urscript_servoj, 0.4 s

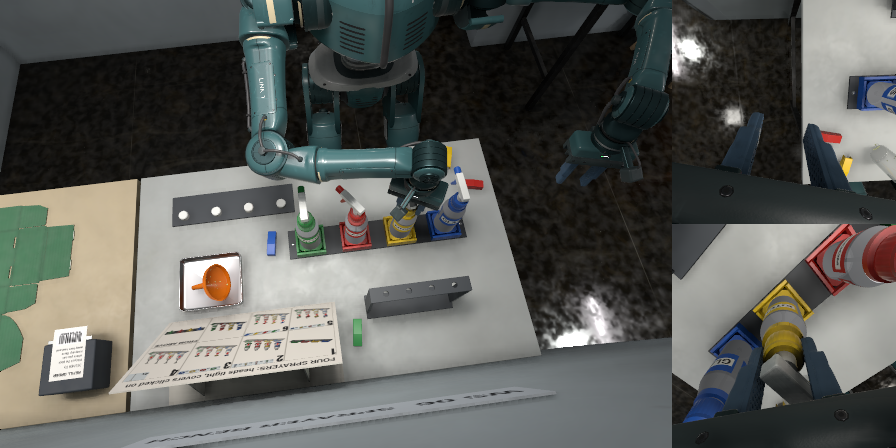R joints 72 8 -76 90 -108 102 107, 425 32 184, 0 -1 -100, -49 -87 1, 35. L joints 106 76 -103 109 -88 83 18, 434 374 254, 14 -4 -99, -26 -97 0, 40. Torso joints 437. Base. Camera 749 -167 1021, -34 3 -94, 13 99 -1
servoj([1.2568, 0.1357, -1.3248, 1.5688, -1.8865, 1.7721, 1.8708]) # right
rq_move(175) # right
servoj([1.8464, 1.3262, -1.7994, 1.8960, -1.5384, 1.4524, 0.3064]) # left
rq_move(162) # left
set_torso([0.437])
set_base([0.000, 0.000, 0.0000])

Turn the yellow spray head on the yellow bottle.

rq_move(145) # right
set_base([0.000, 0.000, -0.0001])
